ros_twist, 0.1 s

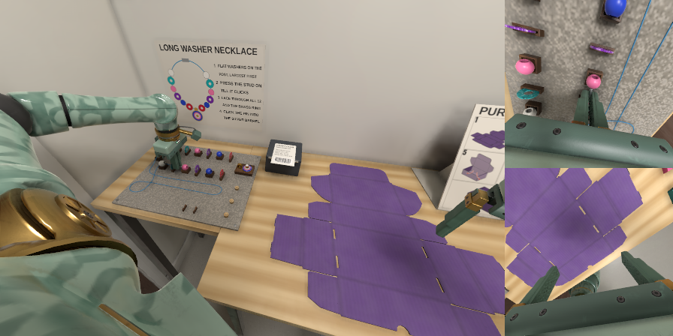R 468 -162 175, 0 0 -100, 0 -100 0, 110. L 368 566 26, -4 9 -100, -91 -42 0, 4. Base. Head 38 42. Camera 148 52 452, 58 46 -67, 62 -79 0

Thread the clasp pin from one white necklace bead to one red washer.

right_twist: {linear: {x: 0.000, y: 0.000, z: 0.000}, angular: {x: 0.00, y: 0.00, z: 0.00}}
right_gripper: {position: 0.110}
left_twist: {linear: {x: 0.020, y: -0.054, z: 0.001}, angular: {x: 0.00, y: 0.00, z: 0.00}}
left_gripper: {position: 0.000}
cmd_vel: {linear: {x: 0.000, y: 0.000}, angular: {z: 0.00}}
head: {pan: 0.00, tilt: 0.00}
